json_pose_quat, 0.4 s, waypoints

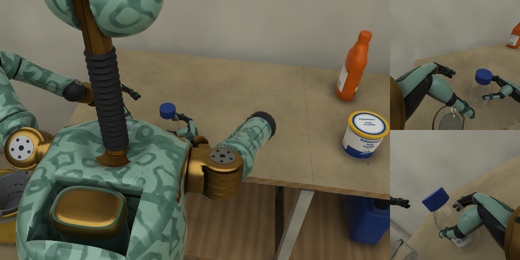R 452 -4 74, 25 95 -17, 97 -26 0, 61, tips 14 4 105, 19 77 105, 4 78 105. L 421 93 158, 5 -63 -78, -100 -8 1, 81, tips 13 11 103, 19 -89 104, 5 -90 106. Camera -389 -198 892, 71 10 -70, 15 -99 2
{"right": {"position": [0.452, -0.004, 0.074], "rotation": [0.393, -0.607, -0.465, -0.510], "gripper": 0.061, "thumb": [0.014, 0.004, 0.105], "index": [0.019, 0.077, 0.105], "middle": [0.004, 0.078, 0.105]}, "left": {"position": [0.421, 0.093, 0.158], "rotation": [0.229, 0.694, -0.637, 0.245], "gripper": 0.081, "thumb": [0.013, 0.011, 0.103], "index": [0.019, -0.089, 0.104], "middle": [0.005, -0.090, 0.106]}}

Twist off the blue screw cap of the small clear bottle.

{"right": {"position": [0.452, -0.004, 0.071], "rotation": [0.392, -0.609, -0.466, -0.508], "gripper": 0.047, "thumb": [0.016, 0.056, 0.087], "index": [0.018, 0.043, 0.099], "middle": [0.004, 0.058, 0.102]}, "left": {"position": [0.445, 0.069, 0.153], "rotation": [0.375, 0.611, -0.566, 0.406], "index": [0.020, -0.088, 0.105], "middle": [0.005, -0.091, 0.106]}}
